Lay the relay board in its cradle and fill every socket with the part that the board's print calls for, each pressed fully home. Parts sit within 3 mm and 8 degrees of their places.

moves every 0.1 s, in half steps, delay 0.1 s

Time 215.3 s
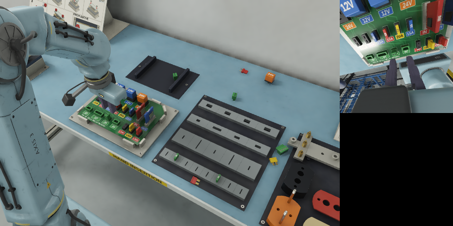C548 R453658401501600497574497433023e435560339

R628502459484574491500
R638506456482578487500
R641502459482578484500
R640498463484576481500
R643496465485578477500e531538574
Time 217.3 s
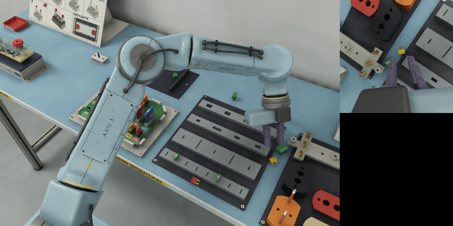C548 R563666370511583446402500481023e479606385

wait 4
R500502500500498500500
R500506497
R500516490502498501500
R502526484
R504532481500498500500
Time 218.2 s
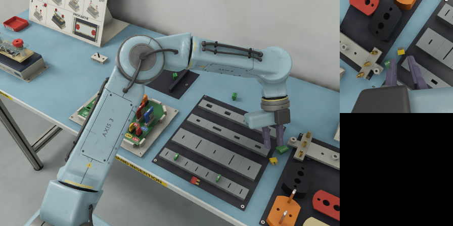C548 R563669368511584447402500479023e479606385

R504534484
R503530485
R501522488
R497514493
R497508498
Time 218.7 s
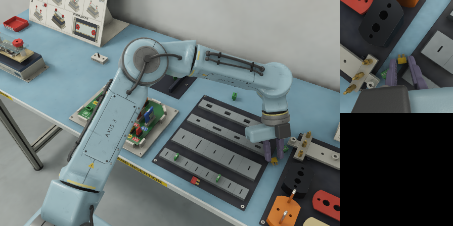C548 R564676365512584447402500478023e480608385

R497504500
hold
R499502502500500500477
hold
hold
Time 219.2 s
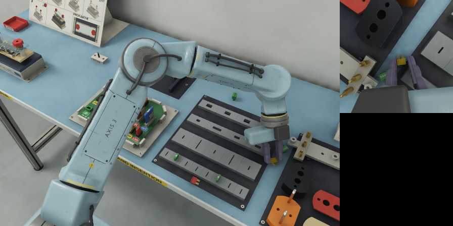C548 R563676365512584447402500478020e480608386

hold
hold
hold
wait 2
R501490498
R501472498
